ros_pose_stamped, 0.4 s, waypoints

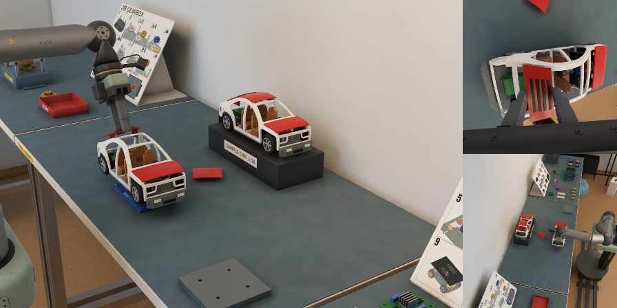R 459 260 141, 0 -46 -89, 0 -89 46, 37. Base. Camera -78 -1051 671, 50 77 -39, 84 -54 0
pose: {position: {x: 0.4586, y: 0.2604, z: 0.1413}, orientation: {x: 0.972, y: 0.002, z: 0.001, w: 0.235}}
gripper: {position: 0.0373}
base: {forward: 0.0000, left: 0.0000, turn_left: 0.000}

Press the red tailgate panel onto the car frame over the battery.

pose: {position: {x: 0.4586, y: 0.2601, z: 0.1326}, orientation: {x: 0.972, y: 0.003, z: 0.001, w: 0.234}}
gripper: {position: 0.0265}
base: {forward: 0.0000, left: 0.0002, turn_left: 0.000}
